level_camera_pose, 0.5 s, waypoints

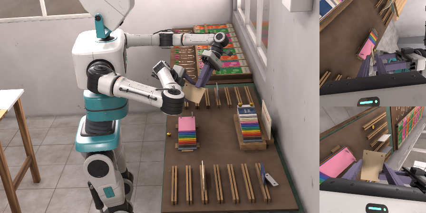R 83 856 1793, 48 70 53, 47 -71 52, 79. L 134 834 1792, -48 71 -52, -48 -70 -52, 22. Base. Camera 1039, -3 46 89, 100 7 0
R521714698548570553547429552079 L533708698452571448452430448022 B500500500

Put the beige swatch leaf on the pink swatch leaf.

R520718694544579541564439548069 L536704707456578455438437452022
